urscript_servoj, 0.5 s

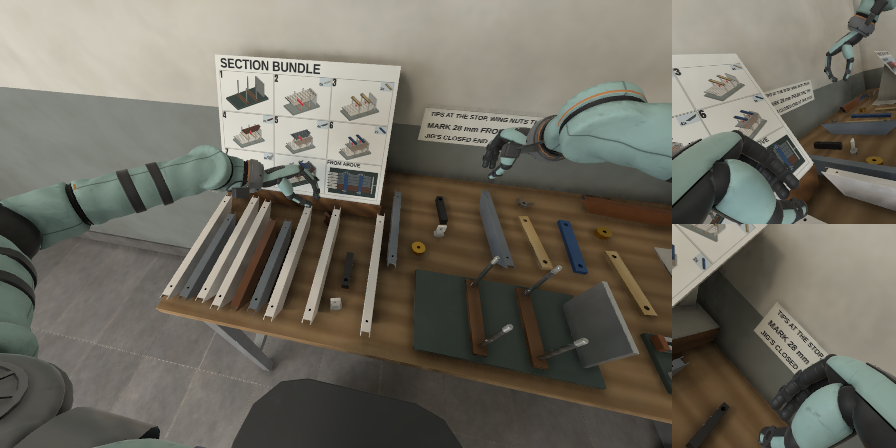R joints 84 68 -73 105 79 -65 79, 580 -191 201, 9 10 -99, 99 11 10, 16, tips 12 25 105, 18 54 105, 4 53 105. L joints 51 69 -56 100 136 -31 -12, 507 157 126, -11 -62 -77, -81 51 -30, 10, tips 12 -28 104, 18 -50 105, 4 -51 105. Torso joints 266. Base. Head 12 46. Camera 125 17 547, 60 14 -78, 20 -98 -2
servoj([1.4688, 1.1911, -1.2797, 1.8251, 1.3813, -1.1409, 1.3822]) # right
rq_move(204) # right
set_thumb([0.012, 0.025, 0.105]) # right
set_index([0.018, 0.054, 0.105]) # right
set_middle([0.004, 0.053, 0.105]) # right
servoj([0.8947, 1.2048, -0.9799, 1.7477, 2.3665, -0.5390, -0.2043]) # left
rq_move(224) # left
set_thumb([0.012, -0.028, 0.104]) # left
set_index([0.018, -0.050, 0.105]) # left
set_middle([0.004, -0.051, 0.105]) # left
set_torso([0.266])
set_base([0.000, 0.000, 0.0000])
set_head([0.2011, 0.8005])

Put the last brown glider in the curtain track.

servoj([1.3326, 1.0775, -1.3137, 1.8370, 1.2142, -1.0827, 1.5013]) # right
rq_move(203) # right
servoj([0.8547, 1.0722, -0.9752, 1.6042, 2.3725, -0.5549, -0.3121]) # left
set_base([0.000, 0.000, 0.0001])
set_head([0.2039, 0.7993])
